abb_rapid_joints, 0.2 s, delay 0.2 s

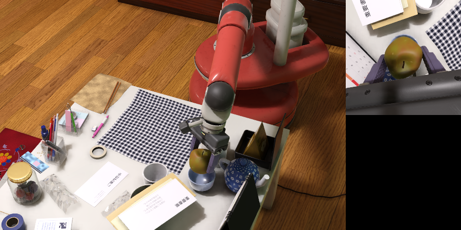R joints -62 57 -7 41 -4 72 44, 462 603 109, 23 6 -97, 26 -97 0, 68. Torso joints 94. Camera 847 1452 1188, -24 -68 -69, -93 36 -2
MoveAbsJ [-61.6,56.7,-7.0,41.2,-3.9,71.7,44.2], vmax, fine, tool0;
g_MoveTo 68.0;
Set_torso [94.0];

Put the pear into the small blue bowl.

MoveAbsJ [-61.8,57.5,-7.0,43.6,-4.0,68.6,44.6], vmax, fine, tool0;
g_MoveTo 63.8;
